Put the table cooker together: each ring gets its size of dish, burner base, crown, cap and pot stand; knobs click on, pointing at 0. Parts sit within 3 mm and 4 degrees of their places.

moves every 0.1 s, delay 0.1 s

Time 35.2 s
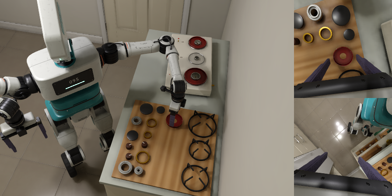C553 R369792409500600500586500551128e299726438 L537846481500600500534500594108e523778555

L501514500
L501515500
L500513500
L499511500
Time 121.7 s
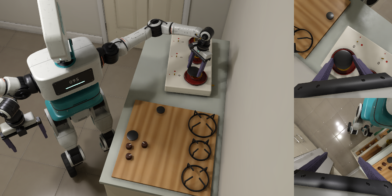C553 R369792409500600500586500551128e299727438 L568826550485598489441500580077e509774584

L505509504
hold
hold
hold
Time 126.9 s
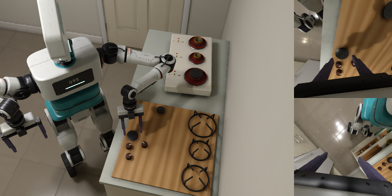C553 R369792409500600500586500551128e299726438 L478846454505596471598500518076e524789530

hold
hold
hold
L500507499
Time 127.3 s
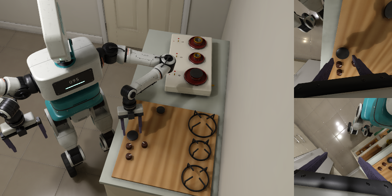C553 R369792409500600500586500551128e299727438 L478846454505596471598500518076e524790530

L500514498
L500516498
L499515499
L500511500500500499500
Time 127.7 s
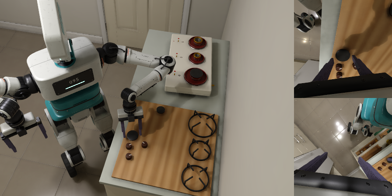C553 R369792409500600500586500551128e299727438 L478851454505596471598500518076e524792530

L500508500
L500505500
hold
L500501500
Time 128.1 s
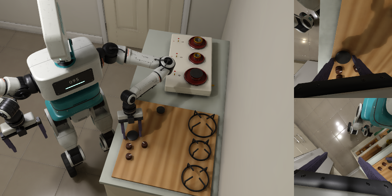C553 R369792409500600500586500551128e299727438 L478855454506596471598500518076e523793530

L500500500500500500480
L500500500
hold
hold
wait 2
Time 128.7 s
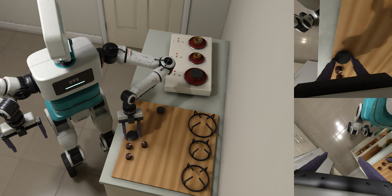C553 R369792409500600500586500551128e299727438 L478855454506596471598500518063e523793530

hold
L500500500500500500492
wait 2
L500490500
L503480502
L514476507500498500500
L525478514500496500500
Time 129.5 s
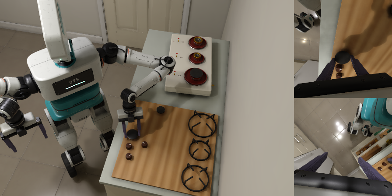C553 R369792409500600500586500551128e299727438 L479851454506596471598500518063e524792530

L536483520500493500500
L544487525500490500500
L546489528500487500500
L546489529500486500500
